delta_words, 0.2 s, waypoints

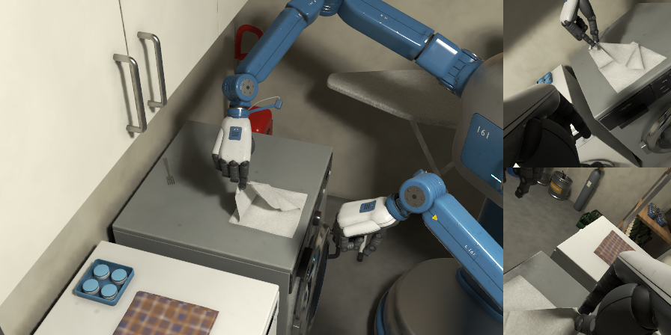R -26 1054 1202, 2 100 0, -16 0 -99, 0, tips 21 56 177, 23 75 179, 9 64 89, -14 61 80, -31 59 73. L 267 1057 949, -1 100 0, 95 1 -31, 26, tips 21 -34 176, 22 -100 178, 9 -62 106, -14 -57 94, -31 -56 85. Camera 2044, 0 64 77, 100 0 0

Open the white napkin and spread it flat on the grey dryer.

R left 31 down 1 away 9 cw 10 tipleft 1t503530487i506470487m500499500r500500500l501499501 L right 0 open 1t500500500i500500500m500500500r500500500l500501500
